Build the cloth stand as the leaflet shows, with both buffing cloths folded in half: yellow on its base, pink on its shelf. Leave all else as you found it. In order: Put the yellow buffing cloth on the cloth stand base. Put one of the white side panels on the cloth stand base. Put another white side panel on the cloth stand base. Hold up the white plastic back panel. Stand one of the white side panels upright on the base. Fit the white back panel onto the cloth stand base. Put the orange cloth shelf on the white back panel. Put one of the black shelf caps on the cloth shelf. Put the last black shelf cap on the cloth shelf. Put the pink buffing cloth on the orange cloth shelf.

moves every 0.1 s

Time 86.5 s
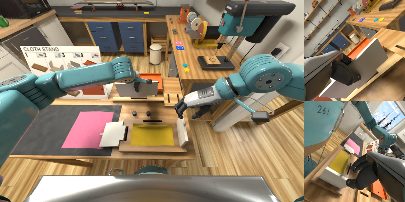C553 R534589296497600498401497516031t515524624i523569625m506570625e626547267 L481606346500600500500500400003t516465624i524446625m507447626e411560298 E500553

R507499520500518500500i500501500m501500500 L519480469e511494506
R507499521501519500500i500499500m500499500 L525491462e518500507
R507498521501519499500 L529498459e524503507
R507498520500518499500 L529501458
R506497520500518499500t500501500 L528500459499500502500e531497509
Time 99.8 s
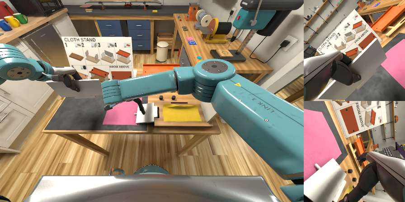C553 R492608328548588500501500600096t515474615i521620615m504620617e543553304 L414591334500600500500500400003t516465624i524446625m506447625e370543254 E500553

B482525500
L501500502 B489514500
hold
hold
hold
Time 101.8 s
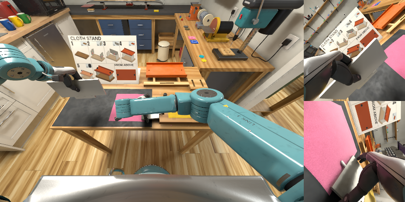C553 R496630328548588500501499600096t515474615i521620615m504620617e544574297 L414591334500600499500499400003t515465624i524446625m506447625e368542252 E500553

hold
hold
Rt500504503i500497503m500494504
Rt500505503
Ri500497503
Ri500495503m500497501
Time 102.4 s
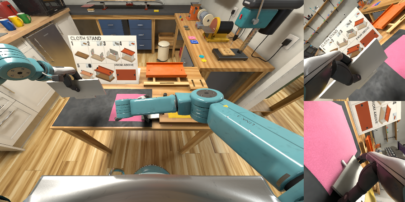C553 R496630327548588500501499600096t515478617i521617618m504615621e544574297 L414591334500600499500499400003t515465624i524446625m506447625e368542252 E500553

Ri500498501m500499500
Rt500505502i500494502m500497501
Rt500512504i500491503m500494502
Rt500516505i500489504m500493502
hold
Rt500515505i499489504m500493502
hold
Rt500515504
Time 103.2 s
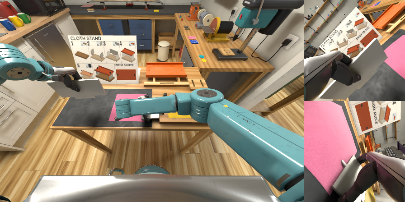C553 R496630328548588500501499600096t515481619i521612620m504612622e544574297 L414591334500600499500499400003t515465624i524446625m506447625e368542252 E500553

hold
hold
hold
R500501500
hold
R500501501
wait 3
R501494500
R501486500
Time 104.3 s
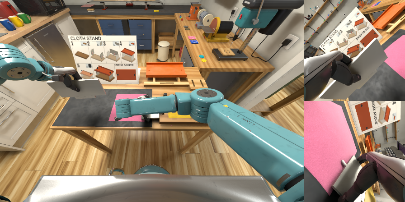C553 R496629328548588500501499600096t515482619i521613620m504612622e544574297 L414591334500600499500499400003t515465624i524446625m506447625e368542252 E500553

R500482500
R500482500
R500484500
R500488500
R500493500
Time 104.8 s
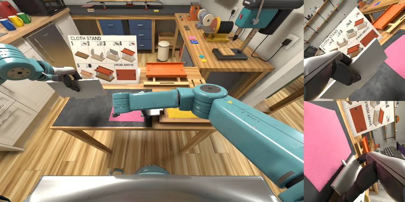C553 R496620328548588500501499600096t516482619i521613620m504612622e545570298 L414591334500600499500499400003t515465624i524446625m506447625e368542252 E500553

hold
hold
Rt499514504i501488504
R500499500 Lt501490497i499503499m499507496
R501497500500501503500
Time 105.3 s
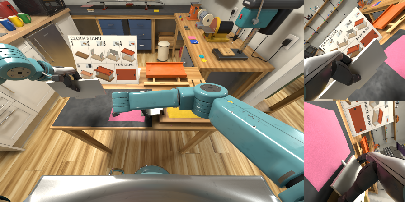C553 R496620328548588500501499600096t515481619i522613620m504612622e545570299 L414591334500600499500499400003t516465624i524446625m506448625e368542252 E500553

R503493500500501507500
R505488500500500511500
R506484500500500514500e527492507
R506482499499501517500e531486508
R506482499499501518500e533485507
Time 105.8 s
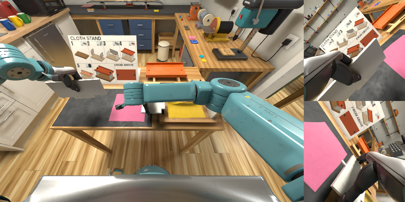C553 R498612327524597499502500600096t515481619i522612620m504612622e557567301 L414591334500600499499499400003t516465624i524445625m506448625e368542252 E500553

R507482499499500518500e534487504
R508482499499500517500e534493500
R508484499500501517500e533501496
R508488499500501518500e534506493
R509492500499500518500e535508490
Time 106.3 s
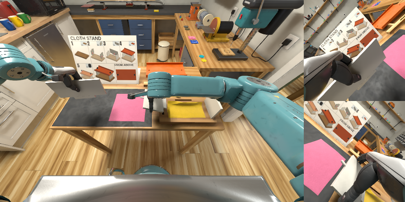C553 R501604327491600499503501600096t515481619i522612620m504612622e575565300 L414591334500600499500499400003t516465624i524445625m506448625e368542252 E500553

R510494500499500518500
R510496501499501518500e533516483
R510497501500501517500
R511498501500501517500
R511499501500500518500
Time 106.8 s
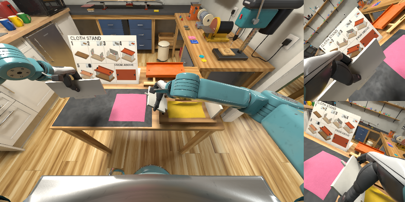C553 R504602327462593498503503600096t515481619i522612620m504612622e593572291 L414591334500600499499499400003t516465624i524445625m506448625e368542252 E500553

R511499501500500518500
R511498501500501518500
R510498502499501518500
R510499501499500518500
R510499501500501518500t501514504i499488504
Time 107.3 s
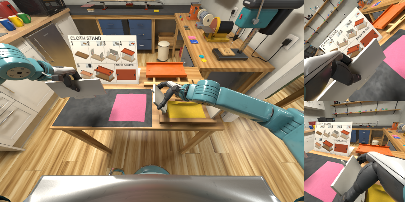C553 R509601328431573498502505600096t515481619i522612620m504612622e608577278 L414591334500600499499499400003t516465624i524445625m506448625e368542252 E500553

R510499501500501518500 Lt499490497
R510499501500500518500
R510499501500500518500
R509500501500501518500e512502480
R509500501500501518500
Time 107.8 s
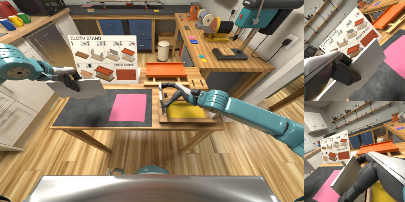C553 R514600328411546499502505600096t515481619i521612620m504612622e616579265 L414591334500600499500499400003t516465624i524445625m506448625e368543252 E500553

R508501500500500517500
R508503500499500516500
R505507501499501511500
R503511501500501506500
R501508500
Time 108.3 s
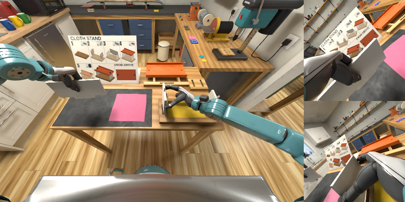C553 R516602329404527500501506600096t515481619i521612620m504612622e618582259 L414591334500600499500499400003t516465624i524445625m506448625e368542252 E500553

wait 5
R499500500
hold
hold
hold
R500501499
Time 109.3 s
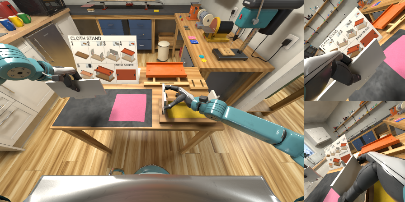C553 R516603329404527500501506600096t515481619i521612620m504612622e617583259 L414591334500600499500499400003t516465624i524445625m506448625e368542252 E500553

R501503499
R501504499
R500505499
R500505499
R500505500
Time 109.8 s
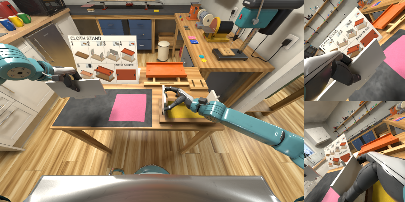C553 R516605328404527500501506600096t515481619i521612620m504612622e617584258 L414591334500600499500499400003t516465624i524445625m506448625e368542252 E500553

R500505500
R500504500
R500504500
R500504500
R500504501500500501500
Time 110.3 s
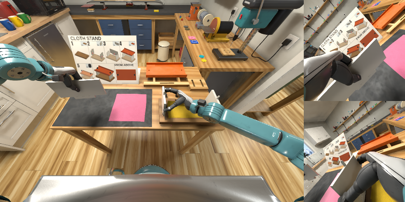C553 R516607328404527500501506600096t515481619i521612620m504612622e617585258 L414591334500600499500499400003t516465624i524445625m506448625e368542252 E500553

R502503501500500503500
R502504501
R501505500 Lt498490497m500506497
R500505498501501500500
R500505497503501500500t498514504
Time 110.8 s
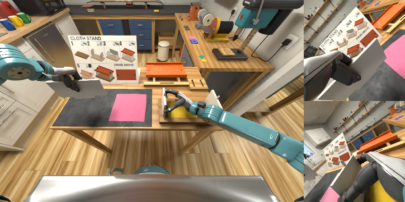C553 R517610328403525501502505600096t516481619i521612620m504612622e616586257 L414591334500600499500499400004t515465624i524445625m507448625e368542252 E500553

R500504496505500500500
R500504497505500500500
R500505497504500500500
R500505498
R500504500
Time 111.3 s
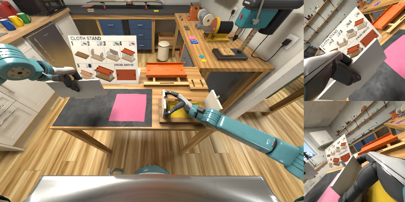C553 R517612327403524502502498600096t515481619i522612620m504612622e615589253 L414591334500600499500499400004t515465624i524445625m507448625e368543253 E500553

R500504500500500500500
hold
R500500500500500500500
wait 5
Rm500494501
Rt499507502i500495502m500497501
Rt500499500i500501500m500501500
Rt500499499i500501499m500501499
Rt500498499i500501499m500501499
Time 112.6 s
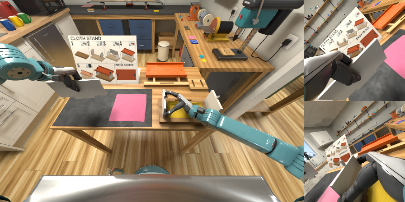C553 R517612327403524502502498600096t516480619i522614619m505613622e615590253 L414591334500600499500499400004t515465624i524445625m507448625e368542253 E500553

Rt499498498i500501498m500502498
Ri500502499
Rt499498499
Ri500502499m500503498
Rt498494497i499507495m500508495
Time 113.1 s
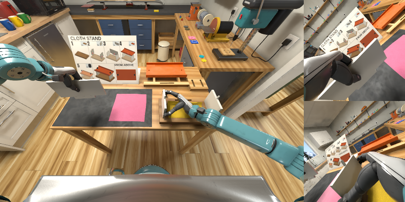C553 R517612327403524502502498600096t515477617i522616618m505615620e615590253 L414591334500600499500499400004t515465624i524445625m507448625e368542252 E500553

Rt499490492i499511491m500511491
Rt499492493i499509493m499510492
Rt500495495i500505496
Rt501499498
Rt501499499
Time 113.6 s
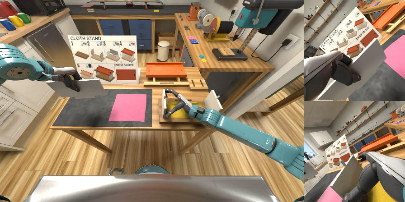C553 R517612327403524502502498600096t514467610i521626610m504627611e615590253 L414591334500600499500499400004t515465624i524445625m507448625e368542252 E500553

hold
hold
R506497500
R514491500 Lt500490497i500503499
R519483500500499496500
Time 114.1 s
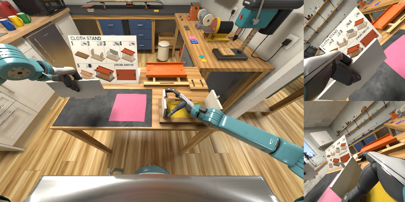C553 R520610327403524502502498600096t515467609i521626610m504627611e617587253 L414591334500600499500499400004t515465624i524445625m507448625e368542252 E500553

R519475501501497491500
R515470501503496487500
R511469500503495484500
R509469500503495483500
R510470501503495483500
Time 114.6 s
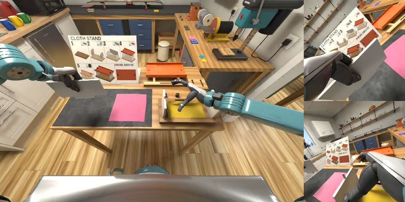C553 R527596327412547497494494600096t515467609i521626610m504627611e627563260 L414591334500600499500499400004t515465624i524446625m507448625e368542252 E500553

R510473500504495483500
R510476500504495483500
R509481499503495483500
R509484499503494483500e500478503
R509488500504494483500e499481504
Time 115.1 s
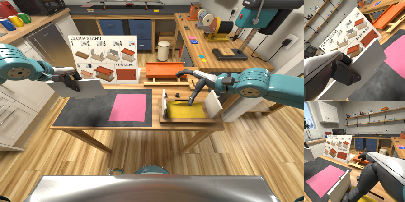C553 R534586327431572494483492598096t515467609i521626610m504627610e629546262 L414591334500600499500499400004t515465624i524446625m507448625e368543252 E500553

R509492500504495483500
R510496499503495483500
R510496499503495483500
R510497499503495484500
R510497499503495484500
